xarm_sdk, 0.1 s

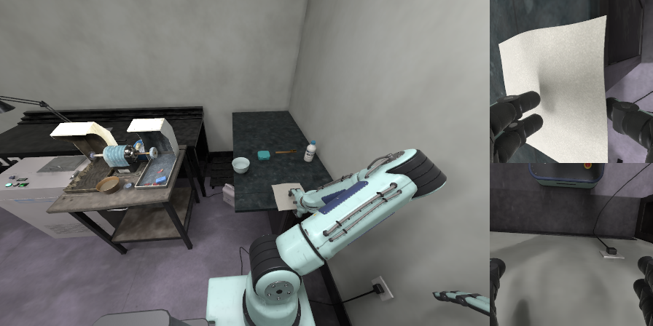R 564 56 992, 0 0 -100, 0 100 0, 152, tips 0 -92 177, 15 90 178, -15 90 178. L 311 644 766, 0 56 -83, 0 -83 -56, 72, tips 0 48 177, 15 -47 178, -15 -47 178. Camera -24 84 1591, 5 75 -66, 100 -7 0
right.set_servo_cartesian([564.3, 55.8, 992.5, -180.0, 0.0, 179.9])
right.set_gripper_position(850)
right.move_thumb(0.0, -91.8, 176.7)
right.move_index(15.2, 90.1, 178.2)
right.move_middle(-15.2, 90.1, 178.2)
left.set_servo_cartesian([311.4, 643.9, 765.7, -145.8, -0.3, 0.0])
left.set_gripper_position(401)
left.move_thumb(0.0, 47.8, 176.6)
left.move_index(15.2, -46.6, 178.1)
left.move_middle(-15.2, -46.7, 178.0)

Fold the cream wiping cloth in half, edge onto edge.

right.set_servo_cartesian([564.1, 55.8, 992.6, -180.0, 0.0, 179.9])
left.set_servo_cartesian([311.3, 640.8, 770.8, -145.8, -0.2, 0.0])
left.set_gripper_position(353)
left.move_thumb(0.0, 42.8, 176.6)
left.move_index(15.2, -41.6, 178.0)
left.move_middle(-15.2, -41.7, 178.0)
